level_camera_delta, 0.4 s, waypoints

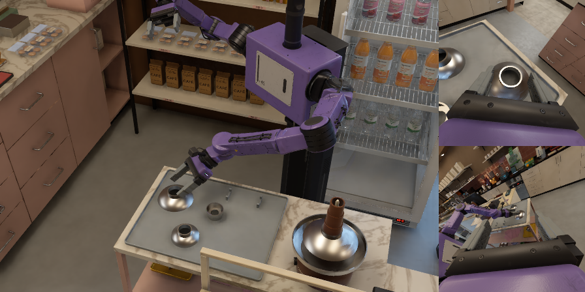R -212 938 1751, 0 23 -97, -94 32 8, 94. L -146 1256 1266, -75 60 -29, -36 0 93, 73. Camera 1319, 0 65 76, 100 0 0

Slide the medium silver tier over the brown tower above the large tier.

R501500500500500500500 L487513495499500500497
